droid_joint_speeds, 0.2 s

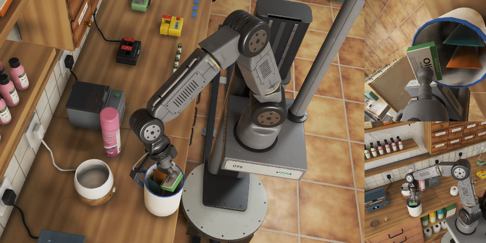R joints 87 20 41 105 13 72 -30, 363 -269 175, 17 43 -88, -33 -82 -47, 0. Torso joints 481. Camera 902 -267 1169, -59 0 -80, -12 99 9

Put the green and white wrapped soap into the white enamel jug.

[-0.03, 0.07, -0.03, 0.02, -0.04, -0.08, -0.01, 1.00, 0.000]
